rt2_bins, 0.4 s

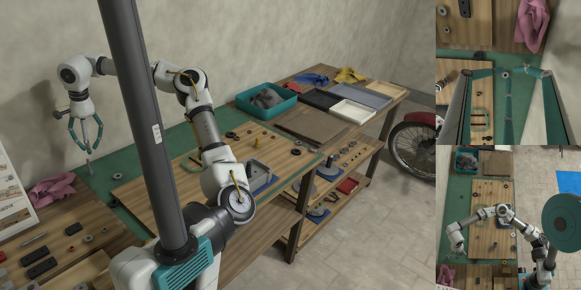R 691 -129 184, 5 0 -100, 89 -46 4, 24, tips 0 -18 199, 16 9 200, -16 9 200. Base. Camera -295 268 872, 56 -61 -56, -72 -70 3

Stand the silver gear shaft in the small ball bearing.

0 134 125 122 128 128 128 220 128 128 128 128 128 128 128 128 128 128 128 128
